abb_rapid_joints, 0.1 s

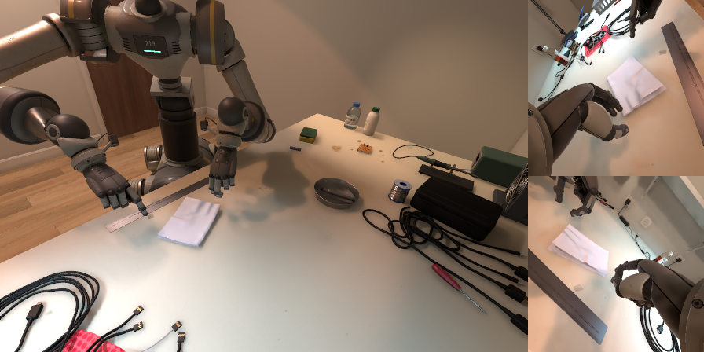R joints 99 38 -94 106 -131 38 -149, 649 -3 798, 9 11 -99, 62 77 14, 0, tips 27 66 80, 24 92 102, 5 34 54, -8 32 49, -18 31 46. L joints 38 29 -9 125 32 -96 10, 574 209 800, -13 4 -99, -95 28 14, 22, tips 13 -22 104, 20 -57 105, 5 -57 105, -8 -34 55, -18 -33 50. Torso joints 147. Camera 1106 242 1202, -82 13 -56, 10 99 7
T_ROB_R: MoveAbsJ [99.3,38.1,-93.9,105.8,-130.6,38.1,-149.1], vmax, fine, tool0;
T_ROB_R: g_MoveTo 0.0;
T_ROB_R: Set_thumb [27.5,65.7,79.7];
T_ROB_R: Set_index [24.5,92.4,102.3];
T_ROB_R: Set_middle [4.5,33.6,54.0];
T_ROB_R: Set_ring [-8.3,31.8,49.3];
T_ROB_R: Set_little [-18.3,31.5,45.6];
T_ROB_L: MoveAbsJ [37.5,29.2,-9.2,125.2,31.6,-95.8,10.1], vmax, fine, tool0;
T_ROB_L: g_MoveTo 22.2;
T_ROB_L: Set_thumb [12.6,-21.8,104.5];
T_ROB_L: Set_index [19.9,-56.6,105.1];
T_ROB_L: Set_middle [4.9,-56.7,104.9];
T_ROB_L: Set_ring [-8.1,-33.7,55.5];
T_ROB_L: Set_little [-18.1,-33.0,50.2];
Set_torso [147.2];

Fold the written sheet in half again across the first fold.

T_ROB_R: MoveAbsJ [99.4,38.7,-94.0,106.2,-130.3,37.9,-149.4], vmax, fine, tool0;
T_ROB_R: Set_thumb [27.8,65.7,80.2];
T_ROB_R: Set_index [24.5,92.6,102.3];
T_ROB_R: Set_middle [4.4,33.5,54.4];
T_ROB_R: Set_ring [-8.4,32.1,48.8];
T_ROB_R: Set_little [-18.0,31.2,46.4];
T_ROB_L: MoveAbsJ [37.0,29.6,-8.3,126.0,32.0,-95.3,10.0], vmax, fine, tool0;
T_ROB_L: g_MoveTo 25.9;
T_ROB_L: Set_thumb [12.6,-18.8,104.5];
T_ROB_L: Set_index [19.9,-60.1,105.1];
T_ROB_L: Set_middle [4.9,-60.2,104.9];
T_ROB_L: Set_ring [-8.2,-33.1,55.2];
T_ROB_L: Set_little [-18.4,-33.0,49.8];
